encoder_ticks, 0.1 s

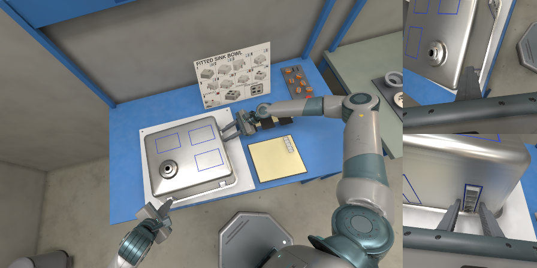R joints 61 67 -91 97 131 -28 -73, 607 -303 57, 36 71 -61, 89 -46 0, 46. L joints 57 44 -54 136 66 -87 -18, 508 112 207, 31 -40 -87, -93 5 -35, 0. Torso joints 815. Base. Camera 311 -39 1018, 37 -17 -91, -67 -73 -13
2748,2816,1017,3153,3542,1731,1222,46,2698,2551,1430,3596,2804,1054,1848,0,815,0,0,2048

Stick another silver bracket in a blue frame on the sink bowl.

2760,2828,1012,3155,3543,1707,1237,46,2698,2551,1430,3596,2804,1054,1848,0,815,0,0,2048
